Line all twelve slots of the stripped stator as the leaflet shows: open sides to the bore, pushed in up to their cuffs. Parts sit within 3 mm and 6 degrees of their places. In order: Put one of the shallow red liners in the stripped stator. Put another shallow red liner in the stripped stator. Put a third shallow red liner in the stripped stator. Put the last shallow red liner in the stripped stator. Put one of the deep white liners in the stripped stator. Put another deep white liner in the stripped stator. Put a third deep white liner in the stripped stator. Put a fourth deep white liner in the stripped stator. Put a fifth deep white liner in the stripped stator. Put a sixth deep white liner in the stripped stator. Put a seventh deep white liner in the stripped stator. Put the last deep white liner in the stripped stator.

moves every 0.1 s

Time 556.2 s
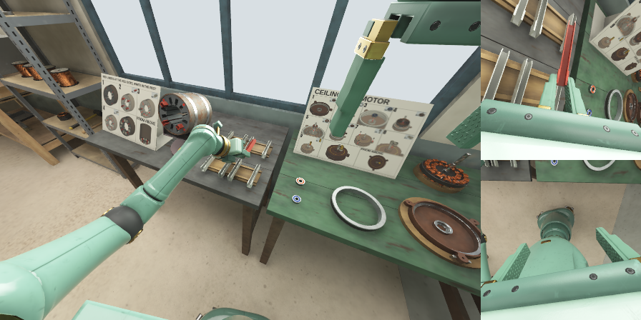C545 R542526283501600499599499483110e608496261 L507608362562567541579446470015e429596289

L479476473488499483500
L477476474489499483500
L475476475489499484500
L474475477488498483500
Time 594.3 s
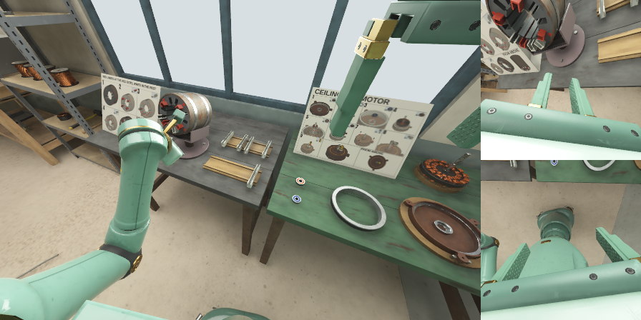C545 R542526283502600499599498483110e608495261 L448584350485564575564564458030e431607275

L551517484498497484500e536511486
L551519486499498484500e529510485
L551521487499498484500e522509483
L550522488499498484500e516507483
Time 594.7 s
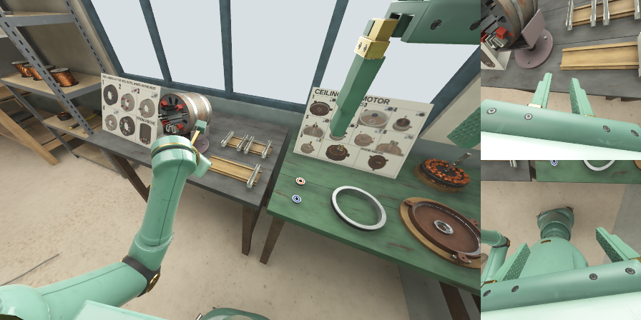C545 R542526283501600499599498483110e608496261 L470592344498568573579546460030e443611268

L550524489498499484500e510506484
L548526491498499484500
L547526492499500483500
L546528493498500482500
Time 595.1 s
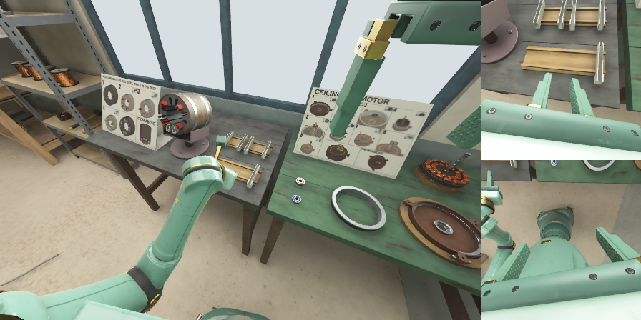C545 R542526283501600499599498483110e608495261 L490604340513568572588525460030e447613262

L544529494497500482500
L540530494497500483500
L535530495497501485500e495502492
L524524496497501491500e495501496
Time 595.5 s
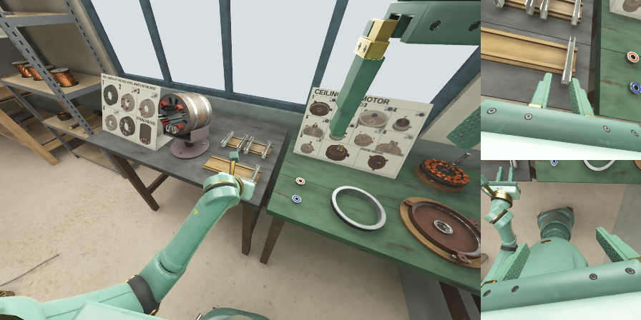C545 R542526283501600499599498483110e608496261 L506617338528567569592503460030e447615257

L514516498499501496500
L506508499500500498500
L501503500500500499500
hold
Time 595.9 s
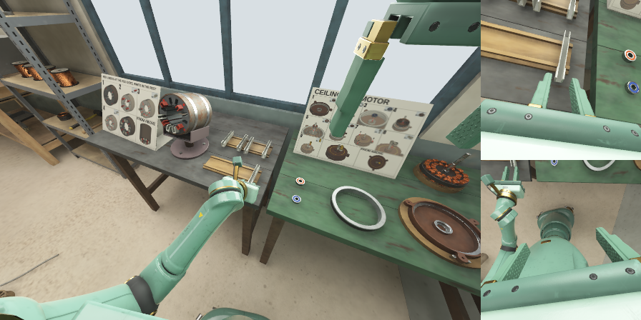C545 R542526283501600499599498483110e608496261 L509620338529567568592501460030e447615256

hold
hold
hold
L501503502
L502507505
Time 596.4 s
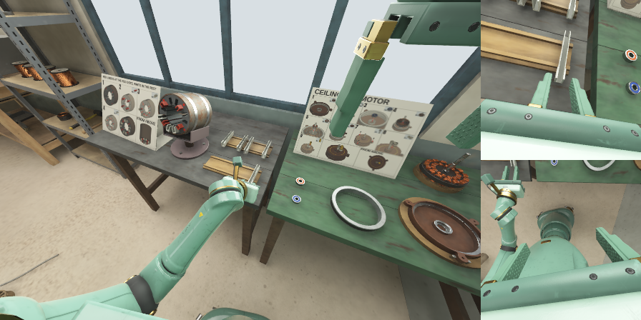C545 R542526283501600499599498483110e608496261 L509621339529567568592501460030e446615257

L503513507
L503517507500501500500
L502517505
L500514502
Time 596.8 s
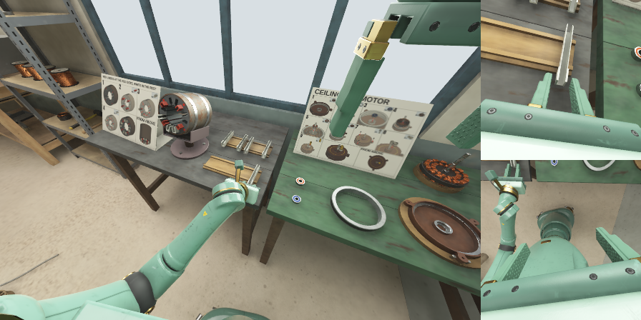C545 R542526283501600499599498483110e608496261 L510627341530567568591501459030e445615258

L500510500
L500506500
L500502500
hold
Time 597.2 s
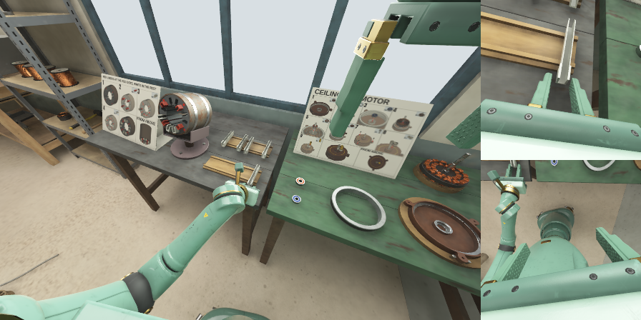C545 R542526283501600499599498483110e608496261 L510630341530567568591501459030e444615258

hold
L500499499500500500470
hold
L500500500
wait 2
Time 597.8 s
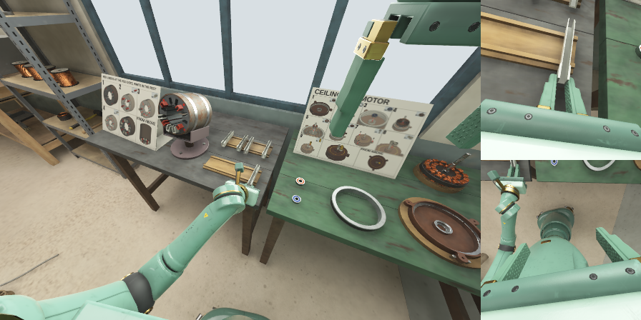C545 R542526283501600499599498483110e608496261 L510630341530567568591501459015e444615258

hold
L494492494499500498500
L488484487498500495500
L481478484495500490500
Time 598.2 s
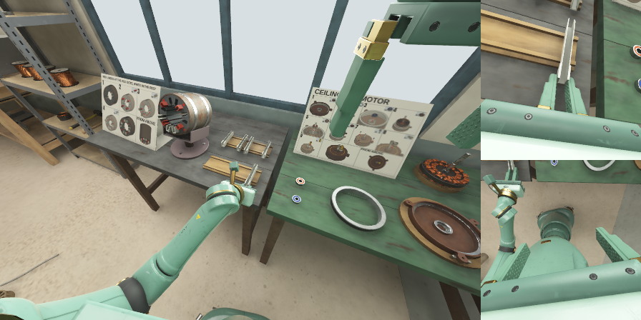C545 R542526283501600499599498483110e608496261 L507626338534567566591495459016e442615255

L476475484491500487500e482502490
L471473485489499485500e481501494
L468473488488499486500
L465472490488499486500
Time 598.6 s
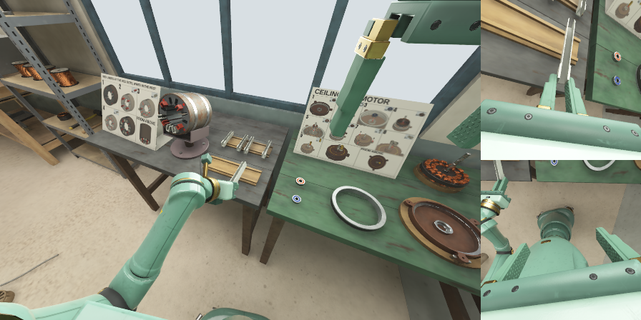C545 R542526283501600499599499483110e608496261 L495615332547568556588470463015e435616252

L463471492488499487500
L461471494488499487500
L460472497488498487500
L459472499488498487500
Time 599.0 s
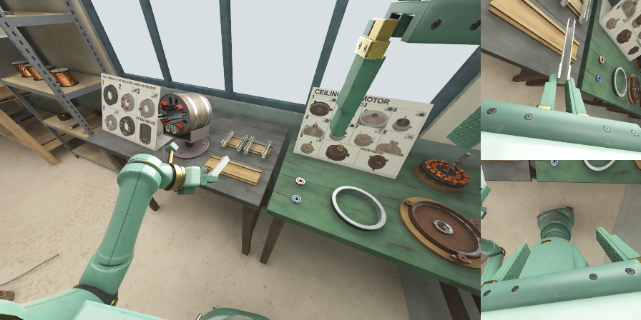C545 R542526283501600499599499483110e608495261 L478603330558567546581449472015e423613255

L459471501489498487500
L459471504489497487500
L458471508488497487500e463478510
L459472511488497487500e468478510
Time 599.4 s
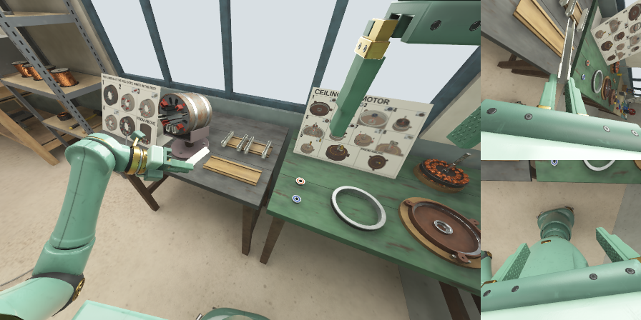C545 R542526283501600499599499483110e608496261 L461591332569562537571431485015e406605260

L462473513489496487500e472479509
L464474516489495487500e476479510
L466476519488495487500e480479512
L469479522488495486500e485480514
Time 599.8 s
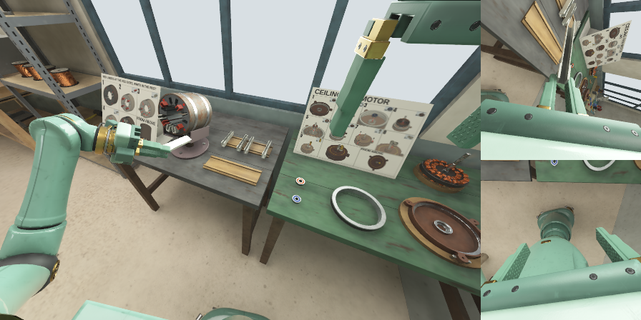C545 R542526283501600499599499483110e608495261 L446581339578554532556417503015e395595265

L472481525489494486500e490483515
L477485531490494487500e498486519
L482490536492494488500
L491496538495496492500
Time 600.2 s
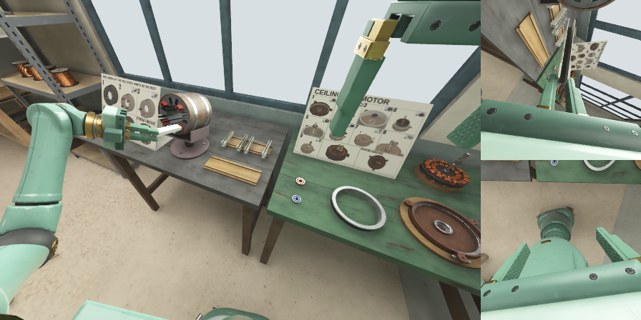C545 R542526283501600499599498483110e608495261 L437575353585543531539410519015e393588273

L499502535
L504505525
L505505515
L504503507
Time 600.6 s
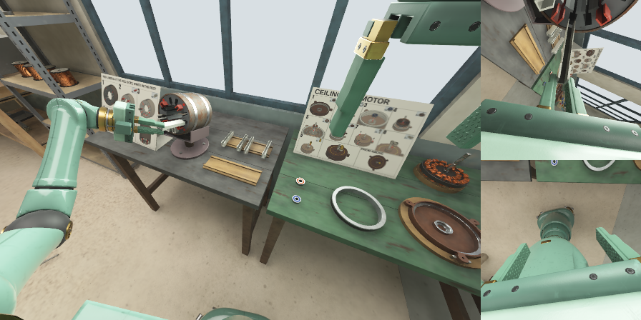C545 R542526283501600499599498483110e608496261 L439577362585542531538410520015e398585281

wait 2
L500500499
hold
L501501501501500499500
L502501503e507504503
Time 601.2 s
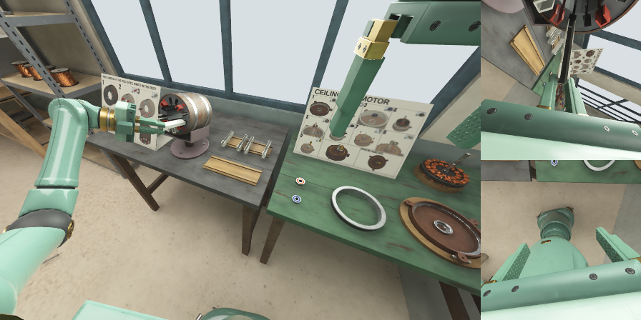C545 R542526283501600499599498483110e608496261 L439577363585542532538410519015e398586281

L502502504
L502501505
L502500504
L502500503
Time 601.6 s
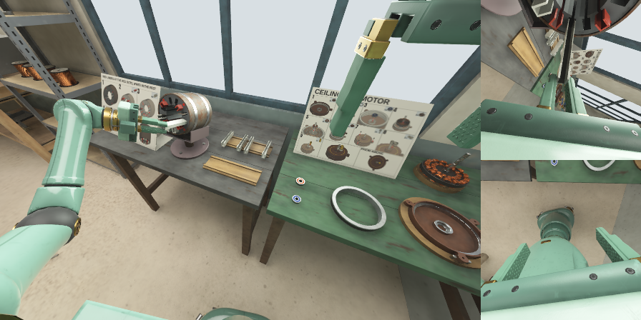C545 R542526283501600499599498483110e608495261 L440578365585542532537409519015e401586283

hold
L500500500
hold
hold
L503502505
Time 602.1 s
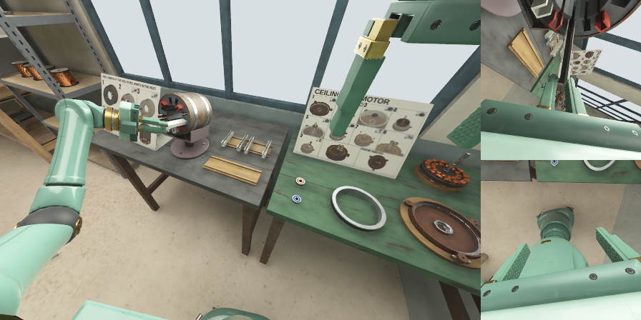C545 R542526283501600499599498483110e608495261 L440578365585542532537409519015e401586284

L506504511
L509507519
L510508523
L511509526
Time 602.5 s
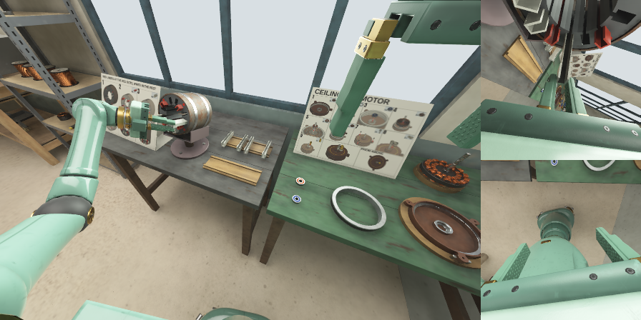C545 R542526283502600499599498483110e608495261 L444581374585541531537409519016e406584289

L511509525
L510509522
L509508519
L507506515
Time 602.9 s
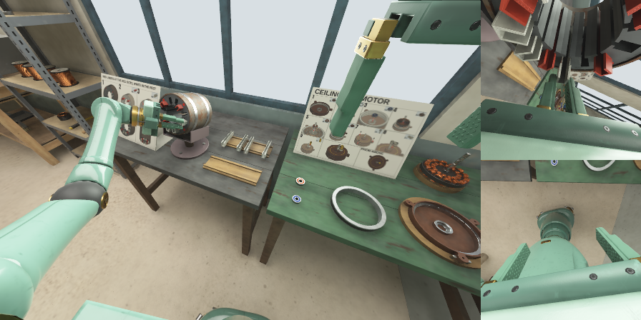C545 R542526283502600499599498483110e608495261 L448585383585541532537409519016e412580296

L505504510
hold
L501500501
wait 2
L500500501
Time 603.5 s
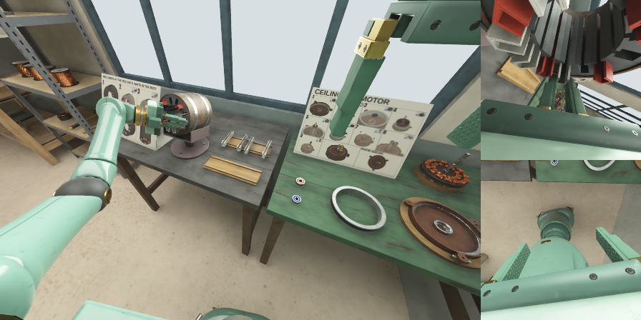C545 R542526283501600499599498483110e608495261 L449586385585542532537409519015e414578298

L500500500500499500514
L500500500500499500505
L499500499
L497498494
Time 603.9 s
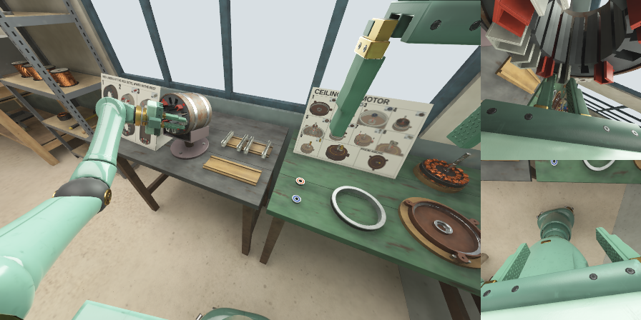C545 R542526283501600499599498483110e608495261 L449586384585542532537409519020e414578298

L495494486501500500510
L496492472501501502500e488518480
L500492461502502505500
L507496460505504509500
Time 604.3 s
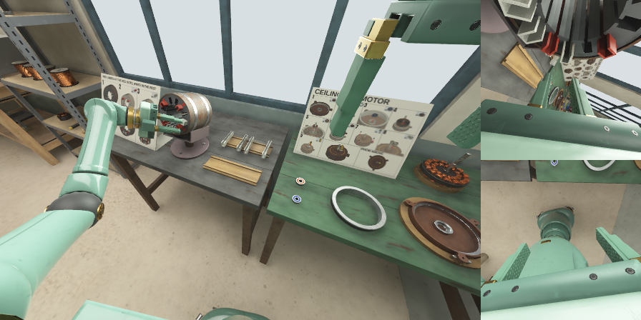C545 R542526283501600499599498483110e608495261 L447583374584544533541410517030e409585290

L514501465508506512500
L519505472509507513500
L522508477510506513500e503513488
L524510482511506513500e509514491
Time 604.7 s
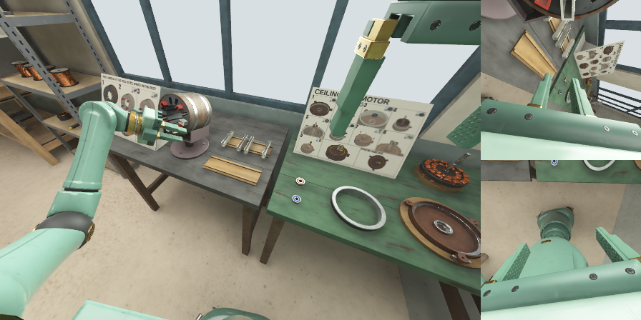C545 R542526283501600499599498483110e608495261 L454585362577555533557418502030e406591282

L525513486512506513500e512514493
L526515493512505513500e515513496
L526517498512504513500e519512498
L526519504512504514500e523511500
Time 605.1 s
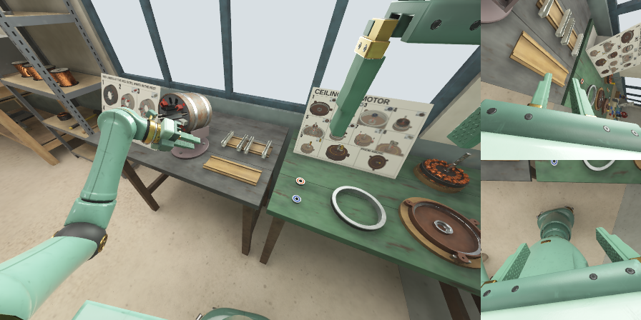C545 R542526283502600499599498483110e608495261 L465592359568562538571432484030e413597280

L525520510512503514500
L522520516512503513500
L519521520512502513500
L516522524512502513500
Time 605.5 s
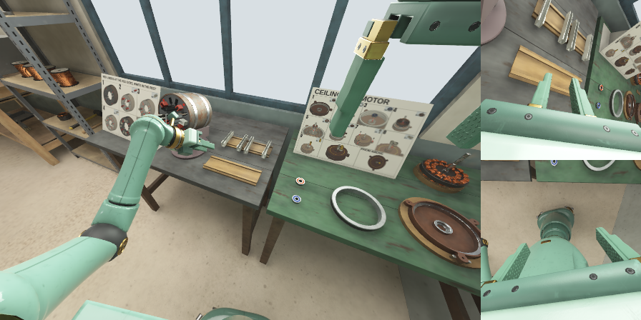C545 R542526283502600499599498483110e608495261 L474600365557567547582451470030e423600281

L514523529512501514500
L512522533512501514500
L509520535512501513500
L505519537512500513500
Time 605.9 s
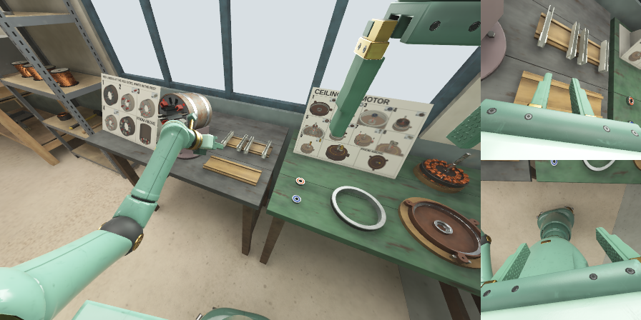C545 R542526283502600499599498483110e608495261 L479609377547569556588471462030e431599285

L502519539511499514500
L500518539510499514500
L498516538508500512500
L496512530505500508500
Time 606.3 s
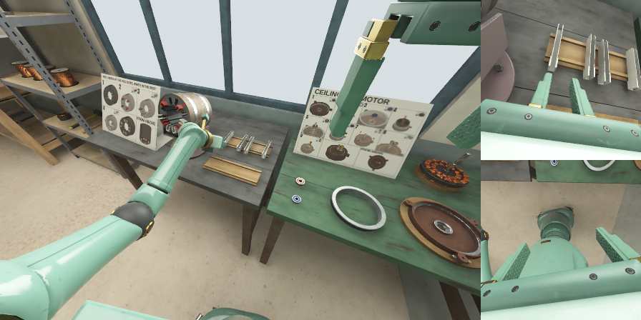C545 R542526283502600499599498483110e608495261 L480617395533568566591496459030e437594292

L496507520503499504500
L497503509
hold
hold
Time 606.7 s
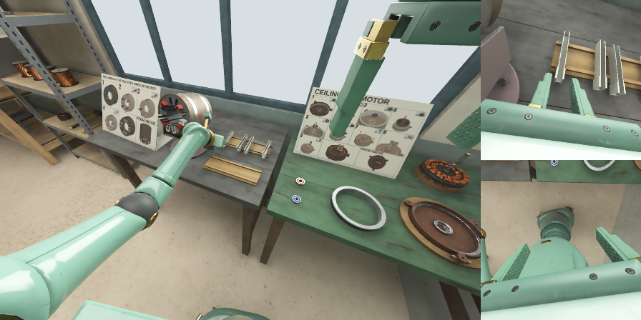C545 R542526283501600499599498483110e608495261 L479619400530567568591501459030e439591295

L500503503
L501508505
L502513507
L502517507
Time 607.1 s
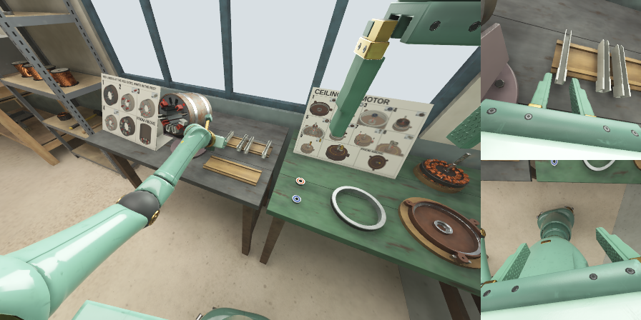C545 R542526283501600499599498483110e608496261 L480623402530567568591501460030e441589296

L502517505
L501515502
L500510500
L500506499
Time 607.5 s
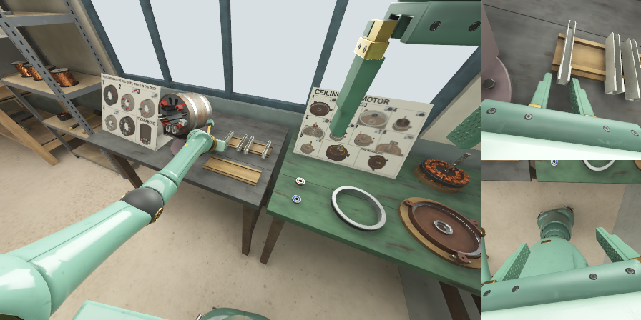C545 R542526283501600499599498483110e608496261 L480629404530567568591501460030e443588297

L500503499
hold
hold
L500499500500500500470
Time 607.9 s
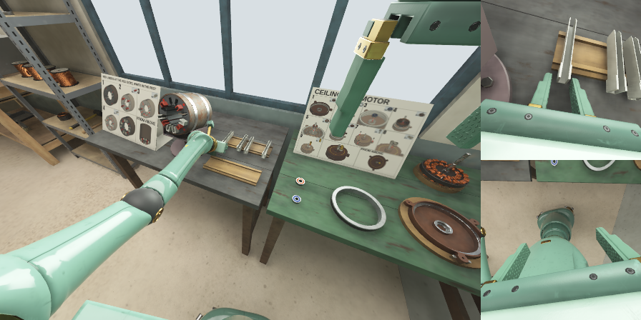C545 R542526283501600499599498483110e608496261 L480630404530567568591501460030e443588297

hold
hold
hold
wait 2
L502489497500500501500
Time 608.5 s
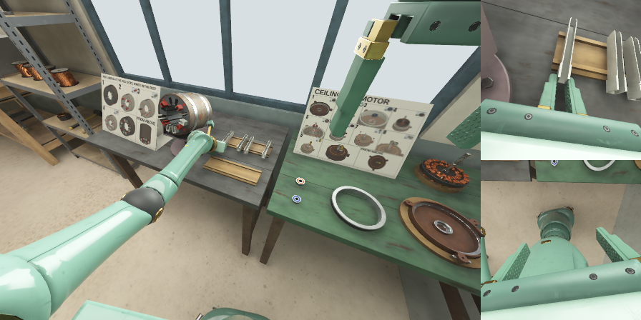C545 R542526283501600499599498483110e608496261 L480630404530567568591501460016e443588297

L504477493501500503500
L504467488503500509500
L503462483505500514500
L500463479506500516500
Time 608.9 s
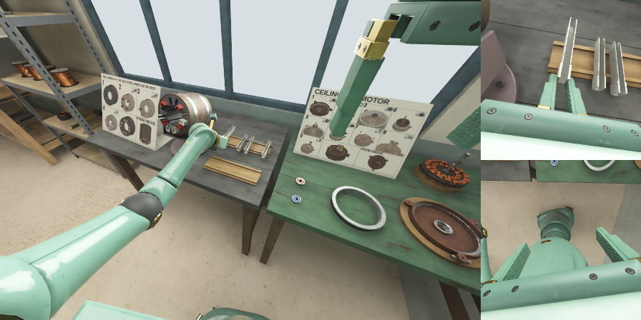C545 R542526283501600499599498483110e608496261 L482620400524567570591510460016e442591295

L497465477506500518500
L494468476505500519500
L492469475504500519500
L488470475504501519500
